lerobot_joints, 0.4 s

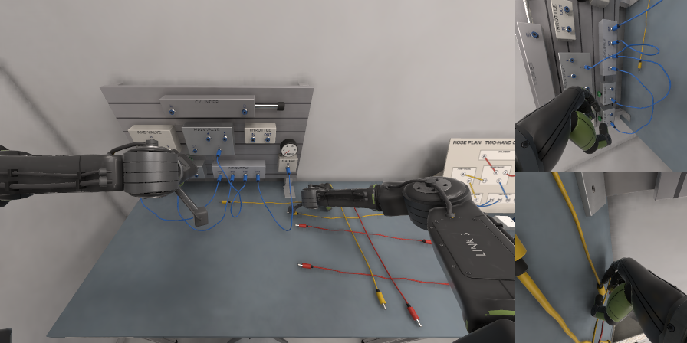R joints 83 28 -122 78 32 -74 64, 595 -310 852, -1 -71 -71, 100 -1 0, 13, tips 17 28 106, 17 67 108, 6 44 74, -10 40 66, -21 39 60. L joints 106 48 -92 135 54 -103 39, 433 227 1123, 24 67 -71, -90 42 9, 13, tips 18 -27 107, 17 -67 108, 6 -44 75, -10 -40 66, -21 -39 60. Torso joints 462. Base. Head 0 40. Camera 109 0 1441, 76 0 -65, 0 -100 0
{"right_j1.pos": 82.6, "right_j2.pos": 28.1, "right_j3.pos": -121.8, "right_j4.pos": 77.5, "right_j5.pos": 32.0, "right_j6.pos": -74.0, "right_j7.pos": 63.8, "right_grip.pos": 13, "right_thumb_x.pos": 17.2, "right_thumb_y.pos": 27.5, "right_thumb_z.pos": 106.1, "right_index_x.pos": 17.3, "right_index_y.pos": 66.6, "right_index_z.pos": 107.8, "right_middle_x.pos": 6.4, "right_middle_y.pos": 43.9, "right_middle_z.pos": 74.2, "right_ring_x.pos": -9.7, "right_ring_y.pos": 40.3, "right_ring_z.pos": 66.1, "right_little_x.pos": -20.9, "right_little_y.pos": 38.7, "right_little_z.pos": 59.9, "left_j1.pos": 105.8, "left_j2.pos": 48.1, "left_j3.pos": -92.3, "left_j4.pos": 135.4, "left_j5.pos": 53.6, "left_j6.pos": -103.2, "left_j7.pos": 38.5, "left_grip.pos": 13, "left_thumb_x.pos": 17.5, "left_thumb_y.pos": -27.3, "left_thumb_z.pos": 106.6, "left_index_x.pos": 17.3, "left_index_y.pos": -66.8, "left_index_z.pos": 107.8, "left_middle_x.pos": 6.4, "left_middle_y.pos": -43.7, "left_middle_z.pos": 74.5, "left_ring_x.pos": -9.8, "left_ring_y.pos": -40.2, "left_ring_z.pos": 66.4, "left_little_x.pos": -21.0, "left_little_y.pos": -39.0, "left_little_z.pos": 59.6, "t1.pos": 462.2, "forward.pos": 0.0, "left.pos": 0.0, "turn_left.pos": 0.0, "pan.pos": 0.0, "tilt.pos": 40.1}

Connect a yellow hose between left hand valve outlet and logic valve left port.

{"right_j1.pos": 82.5, "right_j2.pos": 28.3, "right_j3.pos": -121.9, "right_j4.pos": 77.6, "right_j5.pos": 31.9, "right_j6.pos": -74.0, "right_j7.pos": 63.9, "right_grip.pos": 4, "right_thumb_x.pos": 17.7, "right_thumb_y.pos": 32.5, "right_thumb_z.pos": 106.1, "right_index_x.pos": 18.0, "right_index_y.pos": 58.0, "right_index_z.pos": 107.8, "right_middle_x.pos": 6.4, "right_middle_y.pos": 44.1, "right_middle_z.pos": 73.5, "right_ring_x.pos": -9.7, "right_ring_y.pos": 40.4, "right_ring_z.pos": 66.5, "right_little_x.pos": -20.7, "right_little_y.pos": 38.6, "right_little_z.pos": 59.9, "left_j1.pos": 105.8, "left_j2.pos": 48.0, "left_j3.pos": -92.3, "left_j4.pos": 135.4, "left_j5.pos": 53.6, "left_j6.pos": -103.2, "left_j7.pos": 38.5, "left_grip.pos": 14, "left_thumb_x.pos": 17.6, "left_thumb_y.pos": -26.8, "left_thumb_z.pos": 107.0, "left_index_x.pos": 17.3, "left_index_y.pos": -66.8, "left_index_z.pos": 107.8, "left_middle_x.pos": 6.4, "left_middle_y.pos": -43.7, "left_middle_z.pos": 74.7, "left_ring_x.pos": -9.9, "left_ring_y.pos": -40.3, "left_ring_z.pos": 66.1, "left_little_x.pos": -20.7, "left_little_y.pos": -39.0, "left_little_z.pos": 60.0, "t1.pos": 462.2, "forward.pos": 0.0, "left.pos": 0.0, "turn_left.pos": 0.0, "pan.pos": 0.0, "tilt.pos": 40.1}
